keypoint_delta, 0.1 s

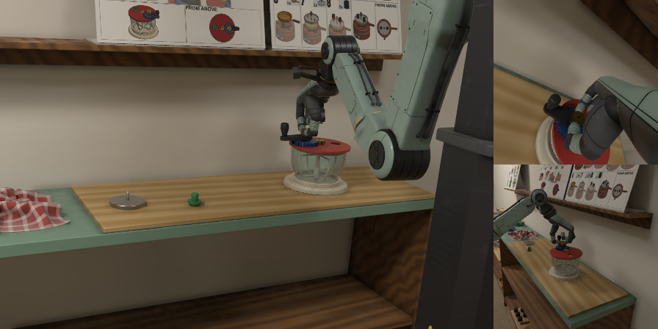R 179 333 1598, 0 100 0, -21 0 98, 10, tips 23 35 128, 24 76 130, 8 52 82, -13 48 73. Camera 1303, 2 25 97, 100 -7 0

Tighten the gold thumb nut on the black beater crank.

R500500499492500510509500491t500506498i501492497m500500496r500501497
